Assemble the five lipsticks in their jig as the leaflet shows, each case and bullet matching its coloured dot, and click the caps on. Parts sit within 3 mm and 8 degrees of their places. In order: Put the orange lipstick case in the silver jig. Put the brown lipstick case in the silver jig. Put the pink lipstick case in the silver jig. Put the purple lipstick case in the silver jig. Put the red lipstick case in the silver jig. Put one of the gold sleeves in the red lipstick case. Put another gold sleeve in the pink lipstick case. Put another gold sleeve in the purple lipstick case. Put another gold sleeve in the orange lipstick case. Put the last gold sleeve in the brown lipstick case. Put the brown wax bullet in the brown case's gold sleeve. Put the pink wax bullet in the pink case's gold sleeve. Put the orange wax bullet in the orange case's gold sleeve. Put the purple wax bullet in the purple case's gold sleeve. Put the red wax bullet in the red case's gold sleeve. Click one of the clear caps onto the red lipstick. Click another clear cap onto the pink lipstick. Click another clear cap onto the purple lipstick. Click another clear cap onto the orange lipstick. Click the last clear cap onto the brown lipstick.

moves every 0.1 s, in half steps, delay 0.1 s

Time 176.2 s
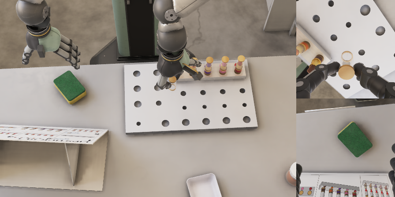C563 R427794434500600500600500503126t500425645i523574647m500574647r477574647e379688483 L515804424504600503432505427017t500520644i523412640m500485646r477409638e570704458

L517474576e538484526
L514484564i500503502
L510494546
L508504531
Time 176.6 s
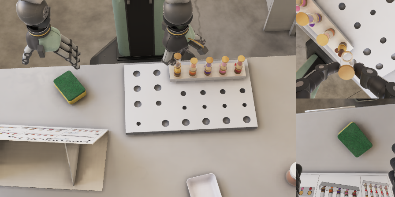C563 R427794434500600500600500503126t500425645i523574647m500574647r477574647e379688483 L519799440503600503432505427017t500520644i523414641m500485646r477409638e580700465

L503508517
hold
L501502502
L501500502
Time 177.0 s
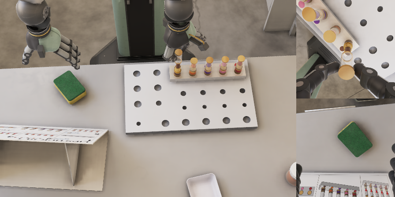C563 R427794434500600500600500502126t500425645i523574647m500574647r477574647e379688483 L519800442504600504432505427017t500520644i523415642m500485646r477409638e581701465

hold
hold
L501502502
L503508501
L504518502
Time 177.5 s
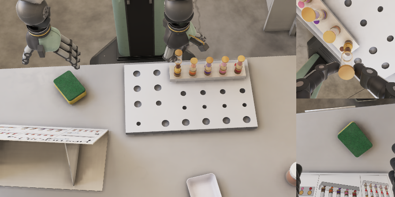C563 R427794434500600500600500503126t500425645i523574647m500574647r477574647e379688483 L519801442504600504432505427017t500520644i523415642m500485646r477409638e581701464

L502524503
L501524502
L501520502
L499514503
